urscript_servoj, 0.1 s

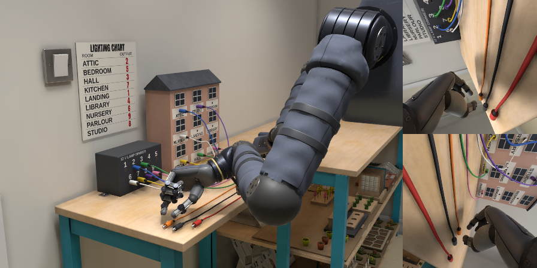R joints 71 25 -121 108 19 -114 73, 458 -231 813, 7 -85 -52, 100 8 0, 6, tips 15 32 124, 16 62 125, 7 43 74, -10 40 66, -21 39 59. L joints 10 36 -48 114 -35 -102 23, 430 333 814, -3 86 -51, -100 -3 -1, 5, tips 15 -33 124, 16 -62 126, 7 -44 74, -10 -41 66, -21 -39 60. Torso joints 700. Base. Camera -183 1057 1199, 57 -79 -21, -81 -58 -1
servoj([1.2343, 0.4293, -2.1189, 1.8800, 0.3229, -1.9937, 1.2754]) # right
rq_move(239) # right
set_thumb([0.015, 0.032, 0.124]) # right
set_index([0.016, 0.062, 0.125]) # right
set_middle([0.007, 0.043, 0.074]) # right
set_ring([-0.010, 0.040, 0.066]) # right
set_little([-0.021, 0.039, 0.059]) # right
servoj([0.1733, 0.6320, -0.8350, 1.9913, -0.6062, -1.7856, 0.4049]) # left
rq_move(241) # left
set_thumb([0.015, -0.033, 0.124]) # left
set_index([0.016, -0.062, 0.126]) # left
set_middle([0.007, -0.044, 0.074]) # left
set_ring([-0.010, -0.041, 0.066]) # left
set_little([-0.021, -0.039, 0.060]) # left
set_torso([0.700])
set_base([0.000, 0.000, 0.0000])

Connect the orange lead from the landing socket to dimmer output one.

servoj([1.2507, 0.4178, -2.1411, 1.8715, 0.3664, -1.9958, 1.3063]) # right
set_thumb([0.015, 0.031, 0.124]) # right
set_index([0.015, 0.063, 0.126]) # right
set_middle([0.006, 0.044, 0.074]) # right
set_ring([-0.010, 0.040, 0.065]) # right
servoj([0.1848, 0.6325, -0.8488, 1.9837, -0.6003, -1.8049, 0.4214]) # left
rq_move(240) # left
set_thumb([0.016, -0.033, 0.124]) # left
set_index([0.016, -0.062, 0.125]) # left
set_little([-0.021, -0.039, 0.059]) # left
set_base([0.000, 0.000, -0.0001])
